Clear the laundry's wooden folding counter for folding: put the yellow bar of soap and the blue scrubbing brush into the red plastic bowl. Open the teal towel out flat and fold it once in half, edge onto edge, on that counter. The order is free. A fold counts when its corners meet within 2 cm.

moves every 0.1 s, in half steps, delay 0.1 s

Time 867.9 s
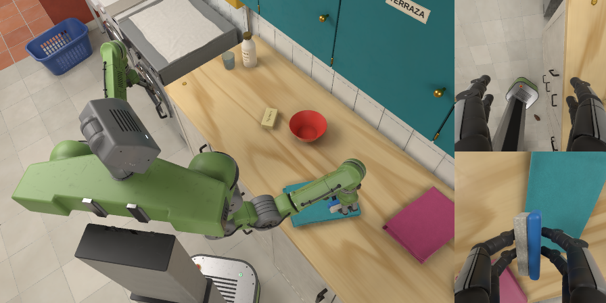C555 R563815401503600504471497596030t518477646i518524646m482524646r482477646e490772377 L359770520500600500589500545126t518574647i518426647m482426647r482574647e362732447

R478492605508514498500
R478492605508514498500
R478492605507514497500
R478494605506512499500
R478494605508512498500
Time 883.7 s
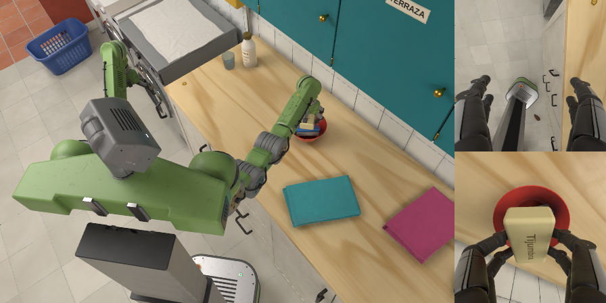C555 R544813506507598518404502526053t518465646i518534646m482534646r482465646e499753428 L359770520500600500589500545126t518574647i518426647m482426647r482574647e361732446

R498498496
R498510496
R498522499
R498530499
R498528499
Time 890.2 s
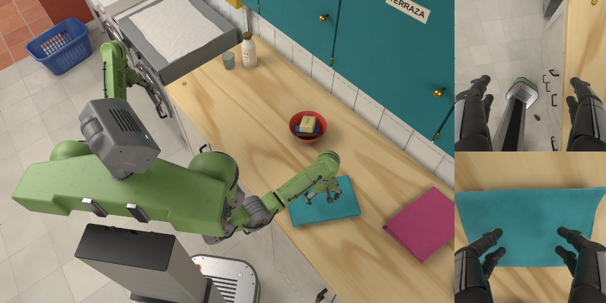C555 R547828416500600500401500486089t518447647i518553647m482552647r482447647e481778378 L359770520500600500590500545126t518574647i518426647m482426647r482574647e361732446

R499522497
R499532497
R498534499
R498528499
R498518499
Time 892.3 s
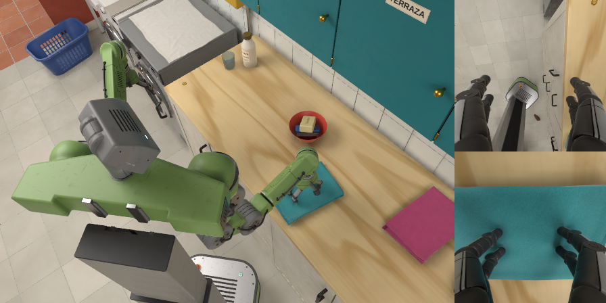C555 R531837428500600500412500452089t518447647i518553647m482553646r482447647e473781377 L359770520500600500589500545126t518574647i518426647m482426647r482574647e361732447

R473502515502484501500m500501500
R482502509502490501500
hold
hold
Rm500501501
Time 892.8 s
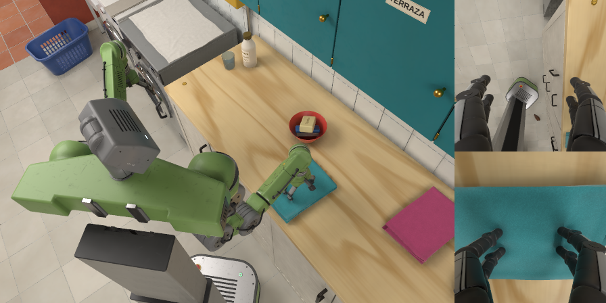C555 R526837431501600500418501443090t518447647i518553647m482553646r482447647e471781377 L359770520500600500590500545126t518574647i518426647m482426647r482574647e361732447

hold
R497498498t500499500
R493480496
R492464494
R495470497m500500499e503496502
Rt500501500i500499500m500499500
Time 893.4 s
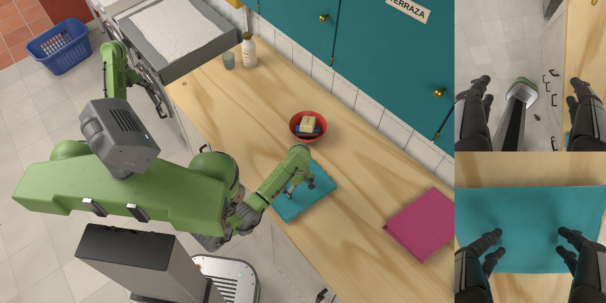C555 R525832431501600501417501444091t518446647i518554647m482554647r482447647e470780376 L359770520500600500589500545126t518574647i518426647m482426647r482574647e361732447

R499498497m500499500
R499498497t500502500m500498500r500502500
R485484490t500507500i500494500m500493500r500507500
R467466481t500511500i500488500m500488500r500512500
R448464470t500510500i500488500m500488500r500512500
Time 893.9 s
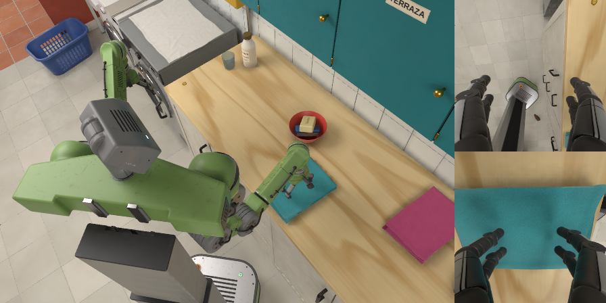C555 R524830430500600500417500444086t518449647i518552647m482551647r482449647e469780376 L359770520500600500590500545126t518574647i518426647m482426647r482574647e361732447

R435474461t500506500i500488500m500488500r500512500
R433484460t500504500i500488500m500488500r500512500
R438490463t500504500i500488500m500488500r500512500
R453494473t500508500i500488500m500488500r500512500
R469496482t500512500i500488500m500488500r500512500
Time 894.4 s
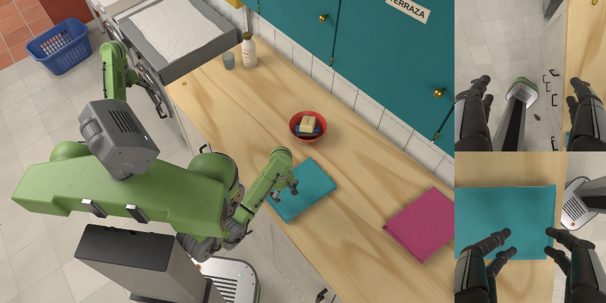C555 R507824421501600501417502444053t518462647i518531647m482531647r482469647e458778364 L359770520500600500589500545126t518574647i518426647m482426647r482574647e361732447

R501502498499500502500t500512500i500495500m500495500r500505500
Rt500512500i500495500m500495500r500505500 L502502501
R499500497t500502499i500494499m500494499r500505499
Rt500502499i500491498m500492498r500508498
Rt500501499
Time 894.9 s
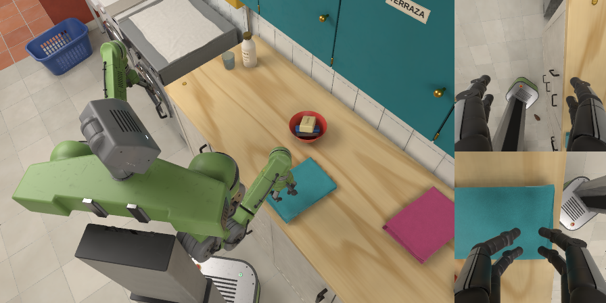C555 R508824421501600501417502444028t518476646i518520646m482519646r482480646e458778363 L359770520500600500589500545126t518574647i518426647m482426647r482574647e361732447

L499498497
R498504496
Rt500501500r500501500
R503502499
R506500502
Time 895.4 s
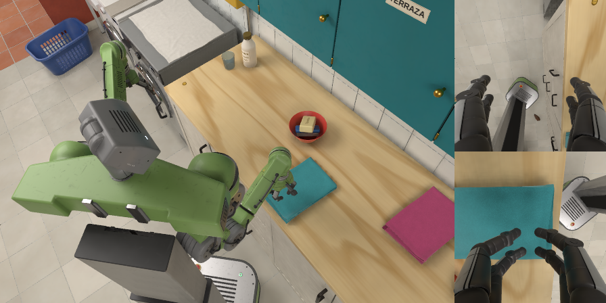C555 R508824421501600501417501444020t518478646i518515645m482515645r482485645e458778364 L359770520500600500589500545126t518574647i518426647m482426647r482574647e361732447

Rt500501500
Rt500502500i500498500m500498500r500501500
Rt500499501i500505502m500505502r500495502
R499500497t500501501
hold
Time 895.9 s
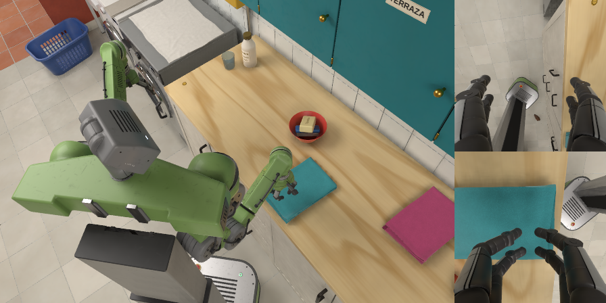C555 R508824421501600501417501444021t518479646i518516646m482517646r482483646e458778364 L359770520500600500589500545126t518574647i518426647m482426647r482574647e361732447

hold
Ri500501500r500499500
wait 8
R499502497
R489518495
R481538492499500502500
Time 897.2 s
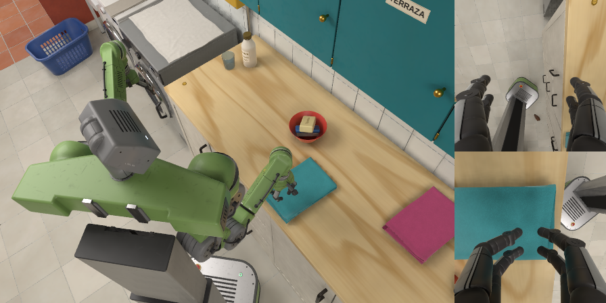C555 R508825421501600501417501444023t518480647i518520647m482520647r482480647e458778364 L359770520500600500590500545126t518574647i518426647m482426647r482574647e361732447

R479550491
R486550493
R492538494
R497522498
R498510499
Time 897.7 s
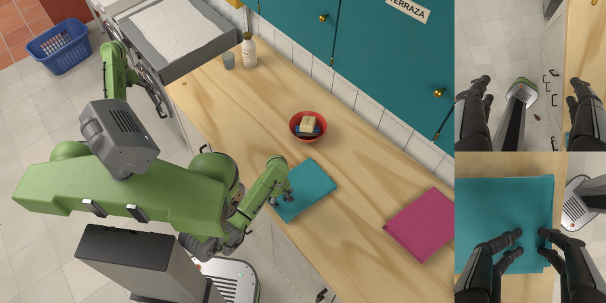C555 R504835420500600500417500444023t518480647i518520647m482520647r482480647e456782361 L359770520500600500590500545126t518574647i518426647m482426647r482574647e361732447

R499504497
hold
Rr500499500
Rt500503500i500497500m500497500r500502500
Rt500505500i500495500m500495500r500505500
Rt500505500m500495500
Rt500505500i500495500m500494500r500505500
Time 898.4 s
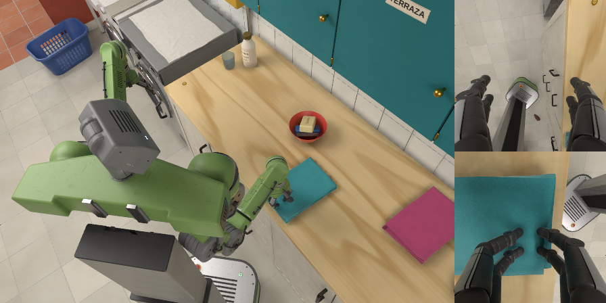C555 R504837420501600500417501444019t518483647i518518647m482518647r482482647e455783361 L359770520500600500590500545126t518574647i518426647m482426647r482574647e361732447

Rt500505500i500495500m500494500r500505500
Rt500505500i500495500m500494500r500506500
Rt500506500i500494500m500494500r500506500
Rt500506499i500494499m500493499r500507499
Rt500506499i500494499m500493499r500507499
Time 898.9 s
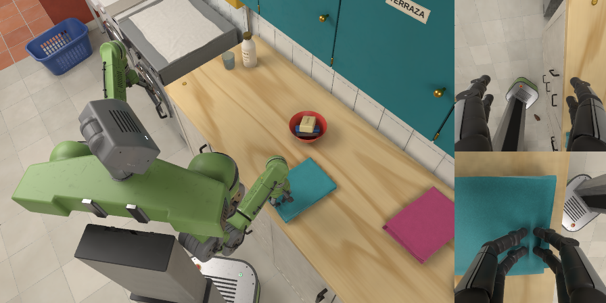C555 R504837420501600500417501444006t518489647i518512647m482511648r482487647e455783361 L359770520500600500589500545126t518574647i518426647m482426647r482574647e361732447

Rt500506499i500493499m500493499r500507499
Rm500493499r500507499
Rt500502499i500498499m500496499r500508499
Rt500506497i500492496m500491496r500508496
Rt500510496i500486494m500485493r500513494
Rt500510496m500484493r500514493
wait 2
R508482503i500486494
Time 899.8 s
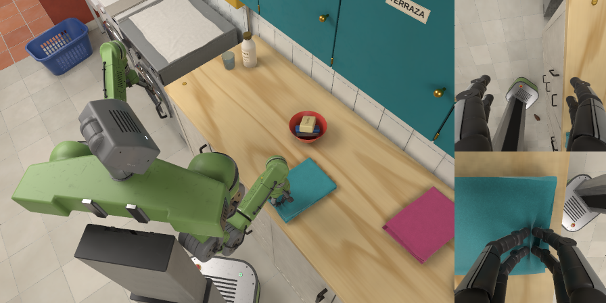C555 R504836420501600500417501444001t518493647i518510648m482508648r482491648e455783361 L359770520500600500590500545126t518574647i518426647m482426647r482574647e361732447

R518462509
R528448516
R532444521
R530448520
R528456516
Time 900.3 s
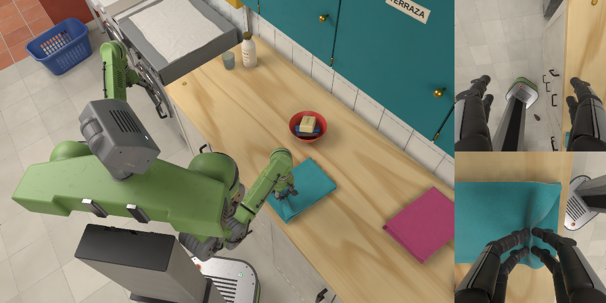C555 R508828423500600500417501444001t518493647i518510648m482508648r482491648e460780366 L359770520500600500590500545126t518574647i518426647m482426647r482574647e361732447

R519468511
R512480508
R506490502
hold
hold
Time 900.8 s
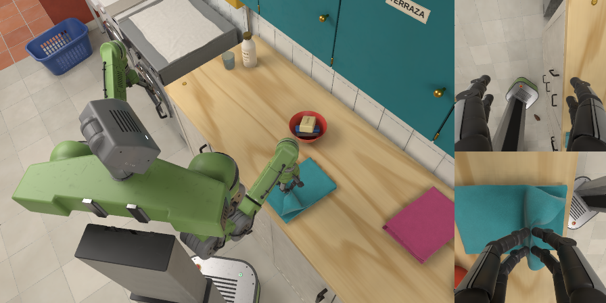C555 R514820427500600500417500444001t518493647i518510648m482508648r482491648e464777371 L359770520500600500590500545126t518574647i518426647m482426647r482574647e361732447

hold
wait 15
R513482509
R530462520
R547444531
R557438538
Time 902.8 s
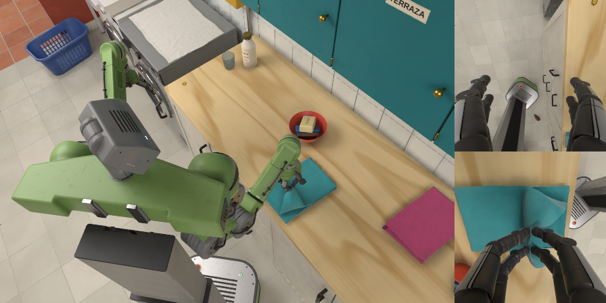C555 R517816429500600500417500444001t518493647i518510648m482508648r482491648e467774374 L359770520500600500589500545126t518574647i518426647m482426647r482574647e361732447

R565436543
R571440545
R576450548
R579460551
R581470552
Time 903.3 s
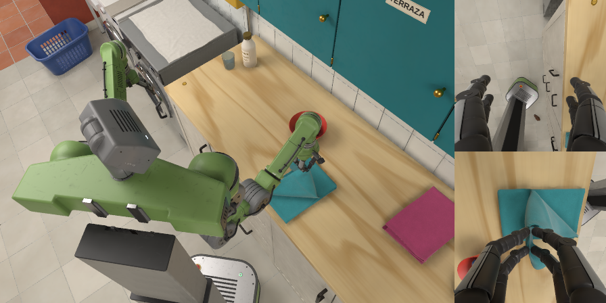C555 R534801441500600500417500444001t518493647i518510648m482508648r482491648e483763389 L359770520500600500590500545126t518574647i518426647m482426647r482574647e361732446

R584478554
R586488555
R586496555
R586502555
R586504555e566442552 Le499502504
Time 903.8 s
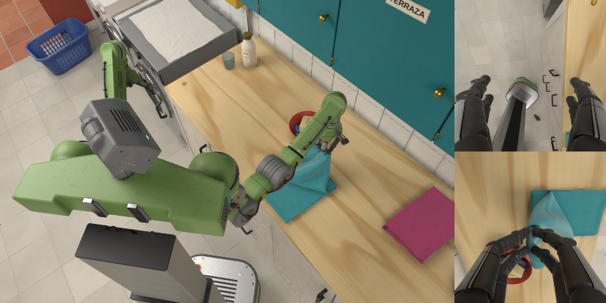C555 R557797456499600499417499444001t518493647i518510648m482508648r482491648e502753405 L359770520500600500590500545126t518574647i518426647m482426647r482574647e361732446

R584508554506500494500
R580514553509500489500
R573524549514500483500
R570528547519500479500
R562532541523500477500
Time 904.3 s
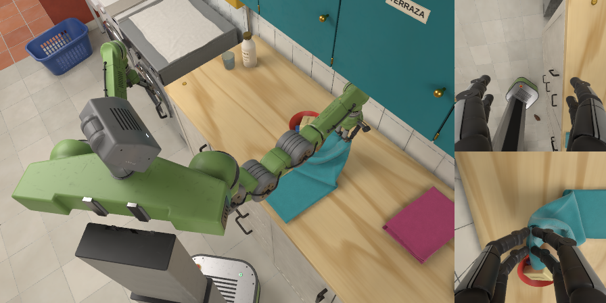C555 R579800470504600502418504443001t519493647i518510648m482508648r482491648e518740417 L359770520500600500590500545126t518574647i518426647m482426647r482574647e361732446

R552530534522500474500
R537524524519500479500
R521516516513502487500
R509508508507502493500
hold
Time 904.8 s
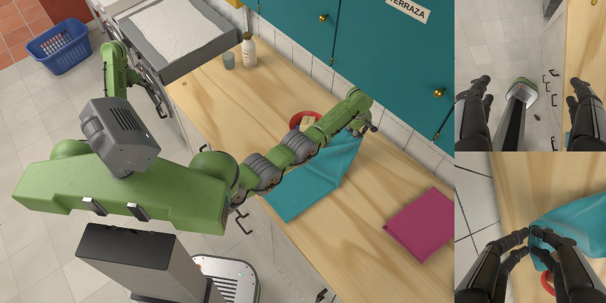C555 R592807479519597517420525446001t519493647i518510647m482507648r482491648e521741418 L359770520500600500590500545126t518574647i518426647m482426647r482574647e361732446

hold
hold
hold
hold
R493496496
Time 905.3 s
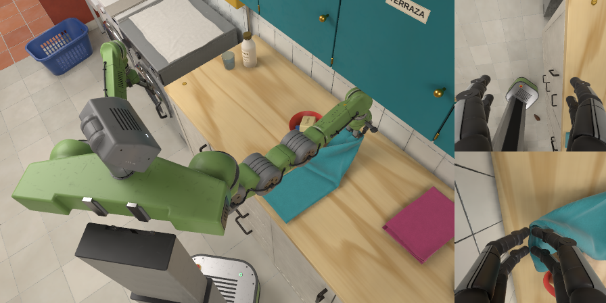C555 R593807479521596518420527446001t519493647i518510647m482507648r482491648e521742418 L359770520500600500590500545126t518574647i518426647m482426647r482574647e361732446

hold
hold
R496496495
hold
hold
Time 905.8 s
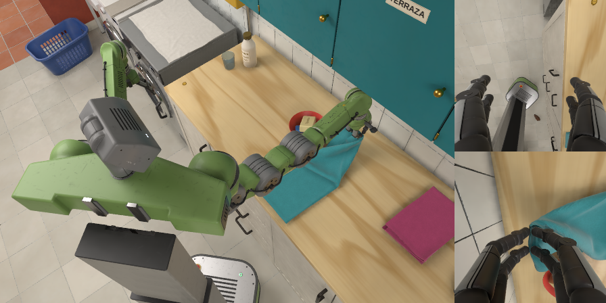C555 R593807479521596518420527446001t519493647i518510647m482507648r482491648e520743417 L359770520500600500590500545126t518574647i518426647m482426647r482574647e361732446

hold
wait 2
R497498498e501504503 L497500498e499500504
R497508498e501512503 L497510498e499508504
R497522498e501524503 L498524496e499524504
R497536498e501532503 L498540496e501540503
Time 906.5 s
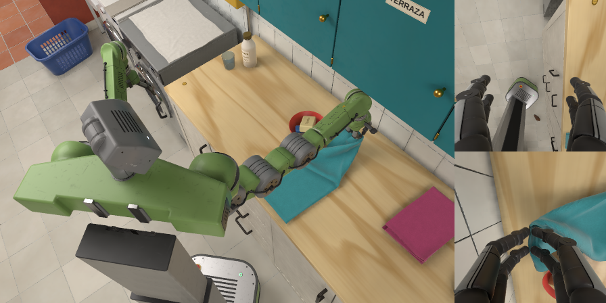C555 R593809479521596518420527446001t519493647i518510647m482507648r482491648e520745417 L359771520500600500589500545126t518574647i518426647m482426647r482574647e361733446

R495550497e501538503 L498552499e501550503
R497544498e501536503 L498548499e501546506
R497542498e501538503 L498544496e499546504
R497538498e501540503 L498540496e501542503
R495540497e501540503 L497540498e499542504
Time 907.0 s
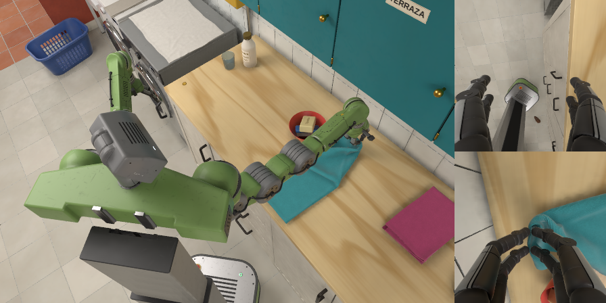C555 R593822479521596518420527446001t519493647i518510647m482507648r482491648e520755417 L359784520500600500590500545126t518574647i518426647m482426647r482574647e361744446

R495536497e501538503 L497536498e501540506
R495526497e501536503 L497528498e499532504
R497510498e501522503 L497514498
Re502504504 L498502496
hold
